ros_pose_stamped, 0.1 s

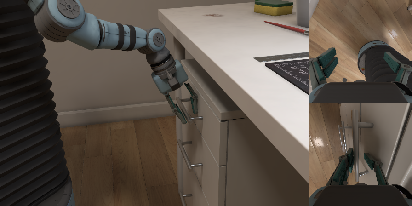R 378 -506 514, 30 -30 -91, 64 -64 42, 37. L 356 212 622, 0 0 -100, 0 -100 0, 120. Camera -363 -969 925, 72 57 -40, 60 -80 -5
right_pose: {position: {x: 0.3781, y: -0.5056, z: 0.5141}, orientation: {x: 0.901, y: 0.375, z: 0.084, w: 0.199}}
right_gripper: {position: 0.0366}
left_pose: {position: {x: 0.3564, y: 0.2121, z: 0.6220}, orientation: {x: -1.000, y: 0.000, z: 0.000, w: 0.000}}
left_gripper: {position: 0.1200}

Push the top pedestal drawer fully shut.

right_pose: {position: {x: 0.3774, y: -0.5048, z: 0.5139}, orientation: {x: 0.901, y: 0.376, z: 0.085, w: 0.199}}
right_gripper: {position: 0.0306}
left_pose: {position: {x: 0.3566, y: 0.2120, z: 0.6220}, orientation: {x: -1.000, y: 0.000, z: 0.000, w: 0.000}}
